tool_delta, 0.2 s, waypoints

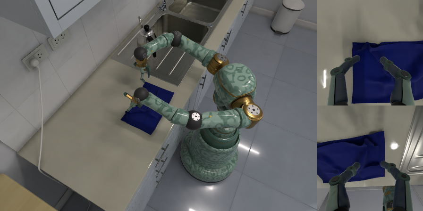R -71 929 788, 12 99 -11, 52 3 85, 33, tips 0 -22 97, 0 22 97. L -143 928 601, -38 90 22, 52 1 85, 32, tips 0 22 97, 0 -22 97. Camera 1869, 0 84 55, 100 0 0

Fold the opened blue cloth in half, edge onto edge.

R507504516511503496492t500505500i500495500 L502491520502510498492t500495500i500505500
